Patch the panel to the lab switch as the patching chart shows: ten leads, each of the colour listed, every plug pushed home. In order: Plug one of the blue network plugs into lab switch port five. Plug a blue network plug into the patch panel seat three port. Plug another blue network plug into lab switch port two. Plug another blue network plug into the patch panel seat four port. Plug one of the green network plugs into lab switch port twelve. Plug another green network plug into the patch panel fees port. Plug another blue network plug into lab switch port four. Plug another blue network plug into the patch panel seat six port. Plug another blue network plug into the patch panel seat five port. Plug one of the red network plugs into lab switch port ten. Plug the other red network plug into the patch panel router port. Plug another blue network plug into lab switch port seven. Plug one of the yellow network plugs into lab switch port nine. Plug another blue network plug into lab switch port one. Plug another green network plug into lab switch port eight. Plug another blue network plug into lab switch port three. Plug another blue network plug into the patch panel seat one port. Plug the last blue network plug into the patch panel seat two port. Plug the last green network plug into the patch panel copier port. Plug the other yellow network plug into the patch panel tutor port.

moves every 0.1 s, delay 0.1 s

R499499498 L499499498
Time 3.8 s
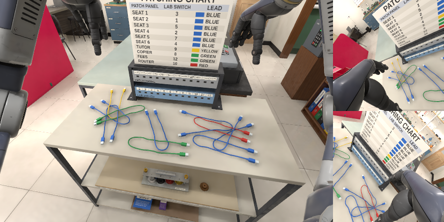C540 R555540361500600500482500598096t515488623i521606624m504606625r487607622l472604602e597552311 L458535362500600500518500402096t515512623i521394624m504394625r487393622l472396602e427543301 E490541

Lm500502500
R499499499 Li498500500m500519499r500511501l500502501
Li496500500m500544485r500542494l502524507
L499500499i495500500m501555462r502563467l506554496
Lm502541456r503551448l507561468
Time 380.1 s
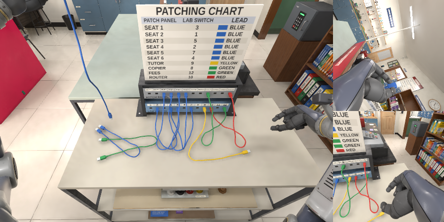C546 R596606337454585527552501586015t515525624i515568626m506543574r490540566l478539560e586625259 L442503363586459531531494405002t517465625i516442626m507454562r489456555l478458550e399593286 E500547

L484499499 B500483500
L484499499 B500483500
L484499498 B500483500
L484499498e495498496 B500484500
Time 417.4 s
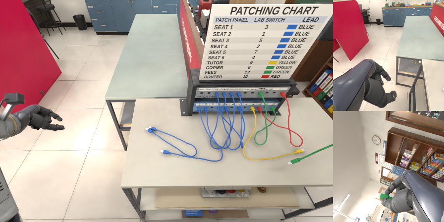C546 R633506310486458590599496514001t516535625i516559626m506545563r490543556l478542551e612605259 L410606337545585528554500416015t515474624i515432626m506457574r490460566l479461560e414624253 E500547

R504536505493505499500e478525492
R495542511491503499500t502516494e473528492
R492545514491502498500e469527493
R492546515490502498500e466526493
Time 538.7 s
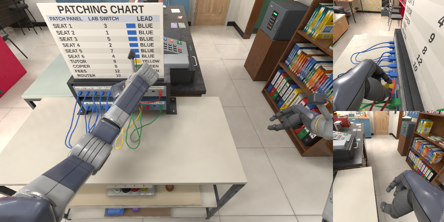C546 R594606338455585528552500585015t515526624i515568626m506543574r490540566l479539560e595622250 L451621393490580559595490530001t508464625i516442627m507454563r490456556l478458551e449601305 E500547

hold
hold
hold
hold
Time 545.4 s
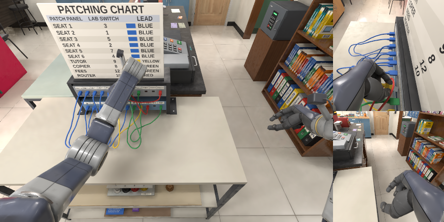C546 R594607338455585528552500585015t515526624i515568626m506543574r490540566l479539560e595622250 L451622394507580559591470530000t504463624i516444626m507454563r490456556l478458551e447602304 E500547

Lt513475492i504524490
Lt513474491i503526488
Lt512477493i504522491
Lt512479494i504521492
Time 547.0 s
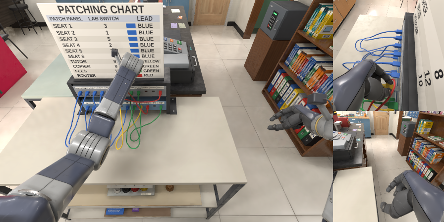C546 R594606338455585528552500585015t515526624i515568626m506543574r490540566l479539560e595622250 L449623394506582557583465542000t506463625i517443627m507454563r490456556l478458551e449599306 E500547

hold
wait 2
L500499494498499498500e497498501
L502498488496497497500
L504496480494496496500
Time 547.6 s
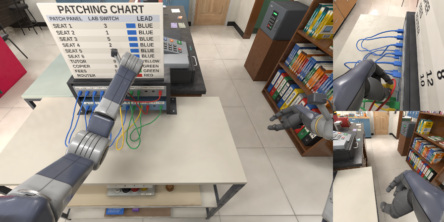C546 R594607338455585528552500585015t515526624i515568626m506543574r490540566l479539560e595622250 L450623392507583555582464544000t506463625i517443627m507454563r490456556l478458551e448598306 E500547

L506495475492496496500
L506496480493498497500t510479494i502520493
L505497487495499498500t511476492i503523491
L505494493497500499500t510478493i503521492e514499500
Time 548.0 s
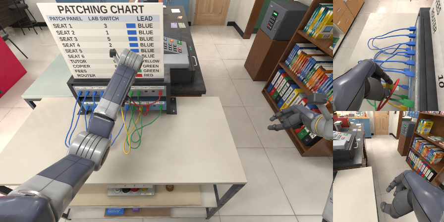C546 R594606338455585528552500585015t515526624i515568626m506543574r490540566l479539560e595622250 L452621384509588547579465551000t506463625i516443627m507454563r490456556l478458551e449599306 E500547

L504492495498500499500t510480494i503519493e535502496
L503498490496500499500t510479493i502520492e546504492
L502503487495500500500t510480494e536502493
L502501488495499501500t511477492i501523490e522498496
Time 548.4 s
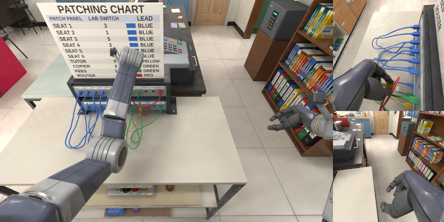C546 R594607338455585528552500585015t515526624i515568626m506543574r490540566l479539560e595622250 L454620380511590543578466553000t506461624i522445627m507454563r490456556l478458551e461600304 E500547

L504496488495500501500t510482495i495517493e527493496
L507494484493501500500t511485496i495515494e540488494
L510494480491501500500t514484496i499518493e544483492
L513494476490501501500t514482494i498520491e543479491
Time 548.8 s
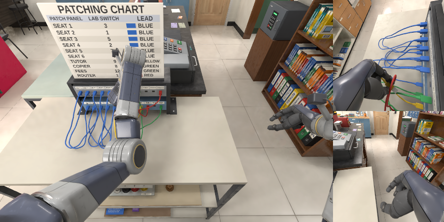C546 R594606338455585528552500585015t515526624i515568626m506543574r490540566l479539560e595622250 L457619374511593534578471555000t502458623i521446627m507454563r490456556l478458551e475598302 E500547

L515494473488501501500t514479492i498523489e543474489
L515495470486502501500t514478491i496523488e540471488
L515496470487502501500t518475491i502526487e535471487
L515496470488502501500t521474490i504523487e530473486
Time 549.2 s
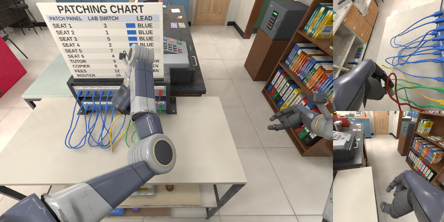C546 R594606338454585528552500585015t515526624i515568626m506543574r490540566l479539560e595622250 L463617362511598516580482558000t496453619i519459622m507454562r490456556l478458551e493588297 E500547

L516497469488501502500t514482492i502508495e526476485
L517498469489501502500e523477485
L518499470489501501500t510486493i501504497e520477485
L517499472490501501500e517477486
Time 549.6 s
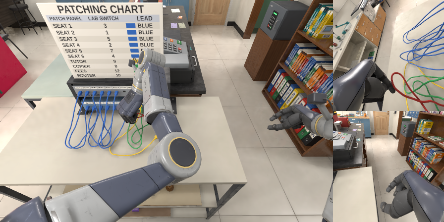C546 R594606338454585528552500585015t515526624i515568626m506543574r490540566l479539560e595622250 L471616348509600499581493558000t507444618i520469616m507453562r490456556l478458551e506577290 E500547

L516498474491501501500e514478488
L513498478492501500500e510482490
L509499484494501500500e506487494
L504500491e503493497
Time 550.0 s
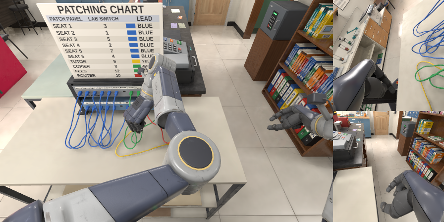C546 R594607338454585528552500585015t515526624i515568626m506543574r490540566l479539560e595622250 L478616337509599486582501557000t508444618i520469616m507453562r490456556l478458551e512568284 E500547

L500500496499500500500t510487494e500498501
Le499499502
hold
hold
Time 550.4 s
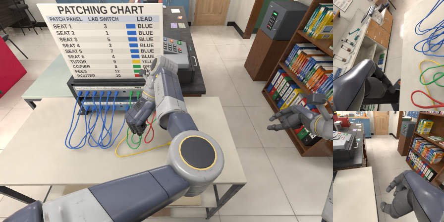C546 R594607338455585528552500585015t515526624i515568626m506543574r490540566l479539560e595622250 L479616336509598484582502557000t508444618i520469616m507453562r490456556l478458551e513567282 E500547

hold
hold
hold
hold
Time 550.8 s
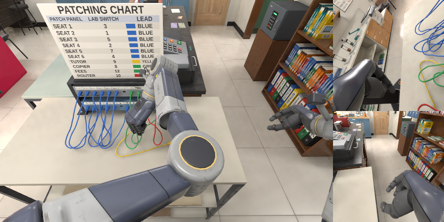C546 R594607338454585528552500585015t515526624i515568626m506543574r490540566l479539560e595622250 L479616336509598484582502557000t508444618i520469616m507453562r490456556l478458551e513567282 E500547

hold
hold
hold
hold
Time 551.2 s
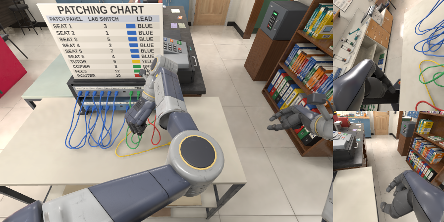C546 R594607338455585528552500585015t515526624i515568626m506543574r490540566l479539560e595622250 L479616336509598484582502557000t508444618i520469616m507453562r490456556l478458551e513567282 E500547

hold
hold
hold
hold
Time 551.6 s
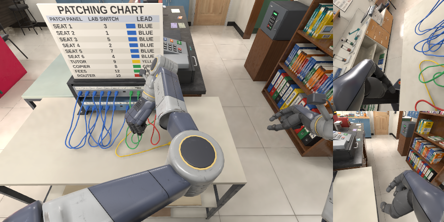C546 R594607338455585528552500585015t515526624i515568626m506543574r490540566l479539560e595622250 L479616336509598484582502557000t508444618i520469616m507453562r490456556l478458551e513567282 E500547

hold
hold
hold
hold
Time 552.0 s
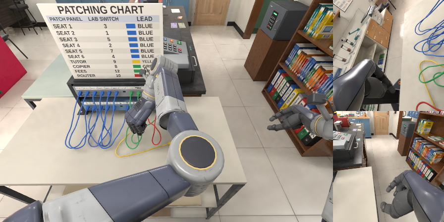C546 R594607338455585528552500585015t515526624i515568626m506543574r490540566l479539560e595622250 L479616336509598484582502557000t508444618i520469616m507453562r490456556l478458551e513567282 E500547

L505501501503502501500e503496496
L513503503507504503500t509495499i499497502m500500502r500502502l500501501e508490488
L522504504511506505500t507510504i497483507m500502505r500501503l501502505e511490482
L528506505514507506500t506517506i496476509m500503508r500503508e512497477
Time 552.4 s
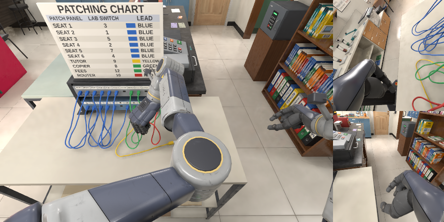C546 R594606338455585528552500585015t515526624i515568626m506543574r490540566l479539560e595622250 L483617338505599491584501554000t508445619i520466617m507453563r490458557l478459552e515564280 E500547

L530507505516508506500t506520505i497476507m500503510r500502507l500501504e512505473
L529507505516508506500t507515505i497482506e510511473
L529506506515508506500t507515504i497483504m500501504r500500502l500500502
L529507506515509505500t505506502i498493502r500500502
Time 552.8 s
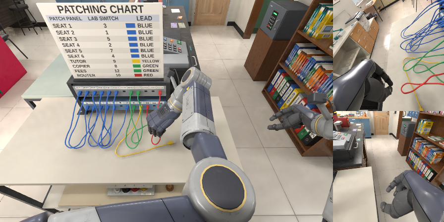C546 R594606338454585528552500585015t515526624i515568626m506543574r490540566l479539560e595622250 L496620342496599514590498543000t513462624i517444625m507456573r490460564l478460557e520565269 E500547

L527511508515508505500l500500502
L524516512515508505500t500498500i500502500l501501502
L518525517514508505500t501493498i501505498e496522497
L513533521513507505500t500497500i500503500e492524505
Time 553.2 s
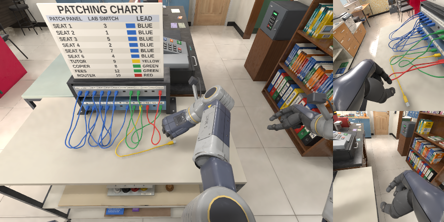C546 R594606338455585528552500585015t515526624i515568626m506543574r490540566l479539560e595622250 L507626348490593536595498531000t515465625i516442626m507457574r490460566l479461559e521574261 E500547

L509537522512506504500t501494498i501506498m500500499r500500499e489526510
L506538520510505503500t501487495i502513495m500500497r500500497l500500498e487525513
L501537515507504502500t500501501i500499501m499500500r500499500l500500501e488520515
L496536509r500500501l500500501
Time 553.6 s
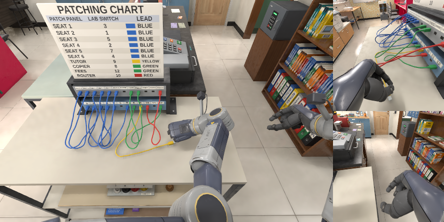C546 R594607338455585528552500585015t515526624i515568626m506543574r490540566l479539560e595622250 L511642357488585551597500523000t515458623i517448624m507457572r490460565l479461558e517585265 E500547

L494535506501501500500m500500502l500500501
L494534505i500499500
L495530503
L496523500
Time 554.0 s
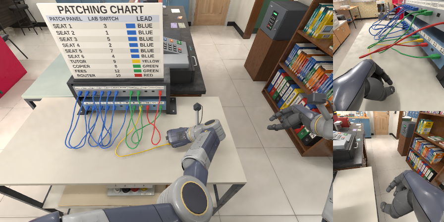C546 R594606338455585528552500585015t515526624i515568626m506543574r490540566l479539560e595622250 L509658361488584553598501521000t515462625i516444626m506457574r490460566l479461560e511592272 E500547

L497514494
L498507488
L499503478
L499502470t497500499e511505467
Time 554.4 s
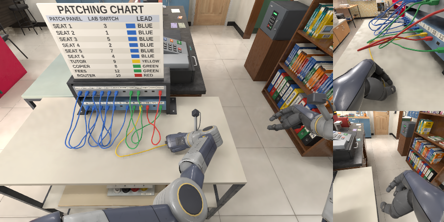C546 R594607338455585528552500585015t515526624i515568626m506543574r490540566l479539560e595622250 L509663358488584553598500521000t518462625i516445625m506457574r490460566l479461560e509595272 E500547

L499502467t496501499e510504465
L498501468e506504467
L498502468t496502500e503505468
L498502467t496501500i499498500e502505468
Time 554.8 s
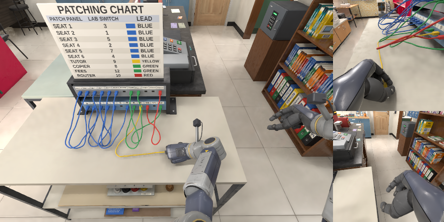C546 R594607338454585528552500585015t515526624i515568626m506543574r490540566l479539560e595622250 L509663345489584554598500521000t517462624i517445625m506457574r490460566l479461560e513597257 E500547

L499502465e501504468
L499502465i499499500e499503469
L498502467t499496499i501505499m500500499r500500499l500500499e497503472
L498502471t499493498i501508498m500500498r500500498l500500498e497502476
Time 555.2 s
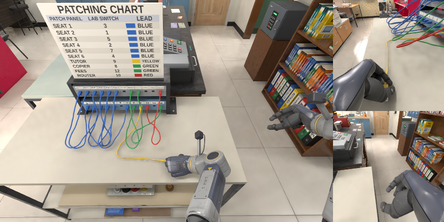C546 R594606338454585528552500585015t515526624i515568626m506543574r490540566l479539560e595622251 L509663331489584554598500521000t517462624i516445625m506457574r490460566l479461560e513599242 E500547

L499499480t499496499i501504499l500500499
L499494489t498503500i499496500m500500501r500500501
L499482494t498515501i498485501l501500501
L499471494i499485501
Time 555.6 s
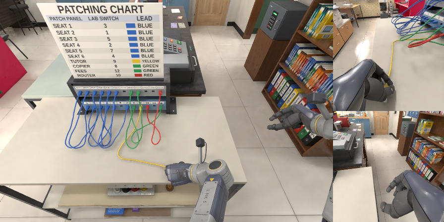C546 R594606338454585528552500585015t515526624i515568626m506543574r490540566l479539560e595622251 L509662325489584553598500521000t516460623i517447625m506457573r490460565l478461558e512599234 E500547

L499470493i499489501e505488489
L499477494e504489492
L499488496
hold
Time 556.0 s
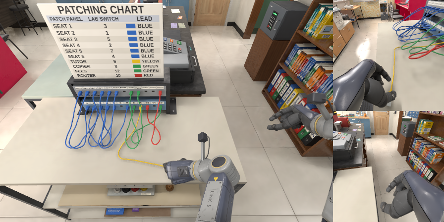C546 R594607338454585528552500585015t515526624i515568626m506543574r490540566l479539560e595622251 L509650322489584553598500521015t515474624i515432626m507457574r490460566l479461559e514595229 E500547

hold
hold
hold
L499499499e494511502
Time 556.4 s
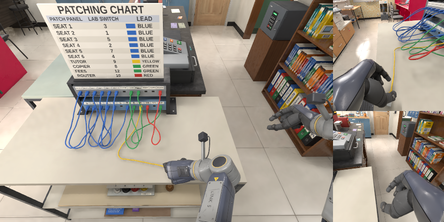C546 R594607338454585528552500585015t515526624i515568626m506543574r490540566l479539560e595622250 L509650322488584553598500521015t515474624i515432626m507457574r490460566l479461559e514595229 E500547

Le488522503
Le485525505
Le484524507
Le484522509
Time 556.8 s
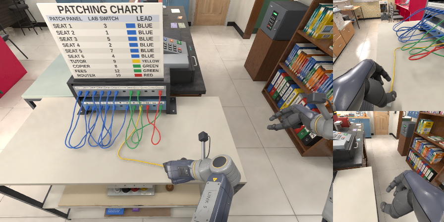C546 R594606338454585528552500585015t515526624i515568626m506543574r490540566l479539560e595622251 L509650322488584553598500521015t515475624i515432626m507457574r490460566l479461559e510602230 E500547

Le484521510
Le484520511
Le484519512
Le484517514
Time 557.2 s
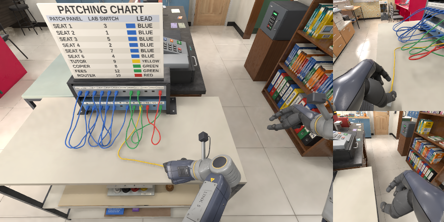C546 R594606338455585528552500585015t515526624i515568626m506543574r490540566l479539560e595622250 L509650322488584553598500521015t515475624i515432626m507457574r490460566l479461559e502611234 E500547

Le484515515
Le485513515
Le486511515
L499500498501502500500
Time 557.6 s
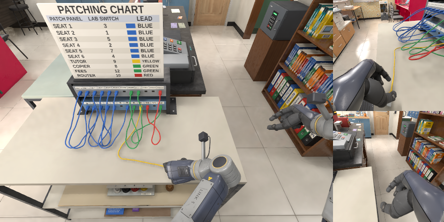C546 R594606338455585528552500585015t515526624i515568626m506543574r490540566l479539560e595622250 L509650322488584553598500521015t515475624i515432626m507457574r490460566l479461559e495618240 E500547

L498500497501505500500
L498500495501509499500
L497500493501513499500
L496500492502517500500e467518495
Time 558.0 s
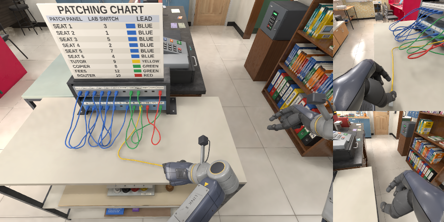C546 R594607338454585528552500585015t515526624i515568626m506543574r490540566l479539560e595622250 L508650321494583555599499511015t515475624i515432626m507457574r490460566l479461559e489622240 E500547

L496501491502518500500e461518497
L496501491502518500500e460516500
L497500492502519500500e458514505
L497501492502519500500e457511508
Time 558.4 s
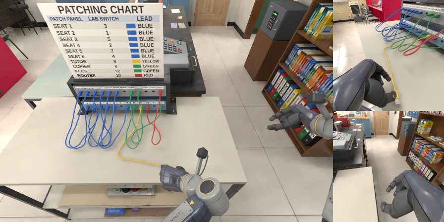C546 R594606338454585528552500585015t515526624i515568626m506543574r490540566l479539560e595622250 L508651317510582557599500484015t515475624i515432626m507457574r490460566l479461559e473630238 E500547

L497502491502518500500e458508508
L497503492502518499500e460505507
L497502493501519499500
L496502494501519499500
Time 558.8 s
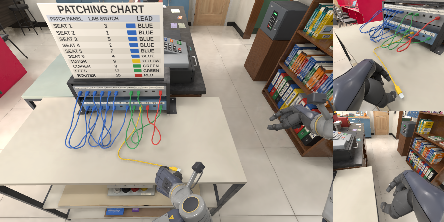C546 R594607338454585528552500585015t515526624i515568626m506543574r490540566l479539560e595622250 L508652314526580554590500457015t515475624i515432626m507457574r490460566l479461559e455634241 E500547

L497502495502518499500
L497502496502518499500
L496503497502519499500
L496503498501519498500e465492495
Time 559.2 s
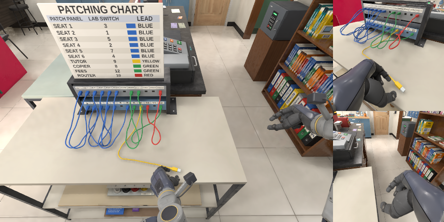C546 R594606338454585528552500585015t515526624i515568626m506543574r490540566l479539560e595622250 L508652312539579548577500436015t515475624i515432626m507457574r490460566l479461559e438633242 E500547

L496502500501518498500
L496502501501518498500
L497502503501519498500
L496503505501519498500
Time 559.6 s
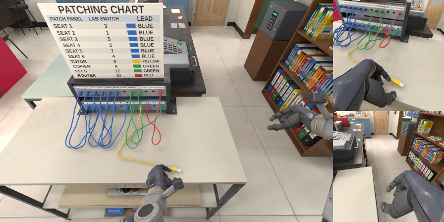C546 R594607338454585528552500585015t515526624i515568626m506543574r490540566l479539560e595622250 L507654312555577533553500415015t515475624i515432626m507457574r490460566l479461559e424629239 E500547

L496502506501518498500
L497502506501518498500
L498502507501519498500
L497502508501519498500e485492506
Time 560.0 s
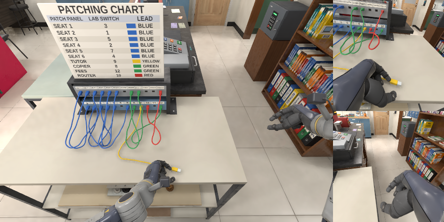C546 R594607338455585528552500585015t515526624i515568626m506543574r490540566l479539560e595622250 L506655314564575517527500404015t515475624i515432626m507457574r490460566l479461559e415625238 E500547

L498501509500518498500e488493509
L498501509500518498500e488492516
L498502509500518498500e483488525
L498501509500517498500e481485532
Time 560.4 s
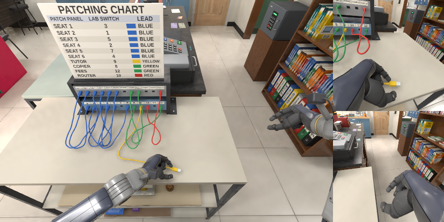C546 R594607338455585528552500585015t515526624i515568626m506543574r490540566l479539560e595622250 L506656318568573499499500400015t515475624i515432626m507457574r490460566l479461559e408621243 E500547

L499500508500516498500e490491524
L499500507500513498500e503501508
L500499504500509498500e509507498
L500499501500506499500e508506497
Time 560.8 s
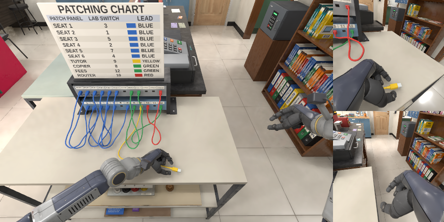C546 R594606338455585528552500585015t515526624i515568626m506543574r490540566l479539560e596622250 L506656321568571484477500403015t515475624i515432626m507457574r490460566l479461559e405618252 E500547

hold
hold
hold
L504505500500501500500e508506497
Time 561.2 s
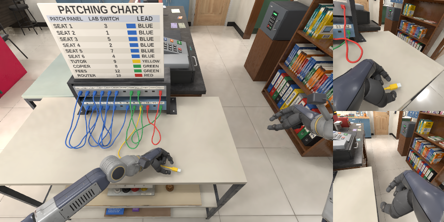C546 R594607338455585528552500585015t515526624i515568626m506543574r490540566l479539560e595622250 L505656321568571481473500404015t515475624i515432626m507457574r490460566l479461559e407619251 E500547

L508510501t500498500i500502500e516512495
L509514501500501499500t500499500i500501500e518513494
L508517500t500496500i500505500e517511494
L506514499t500495500i500506500e514508494
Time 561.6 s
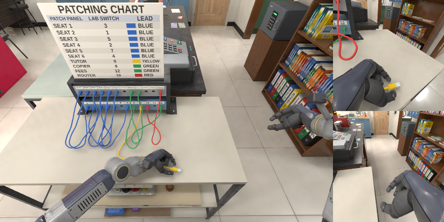C546 R594606338455585528552500585015t515526624i515568626m506543574r490540566l479539560e595622250 L509661322568571480472500404013t515473624i515433626m507457574r490460566l479461559e412623250 E500547

L503509498i500506500e510505494
Lt499496500i500506500e505503497
Lt498495500i500507500
Li501508500
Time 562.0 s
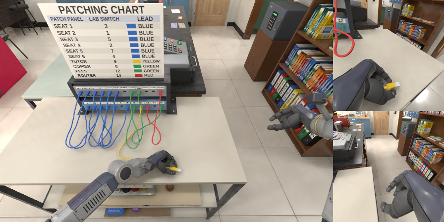C546 R594606338455585528552500585015t515526624i515568626m506543574r490540566l479539560e595622251 L510663322569570481473501404006t516469625i516439626m507457574r490460566l479461559e416625248 E500547

Lt499495500i501509499
Lt499493498i501510497
Lt500483494i503520492m500500497r500500497l500500498
L500505497t501473488i505529485e504502498
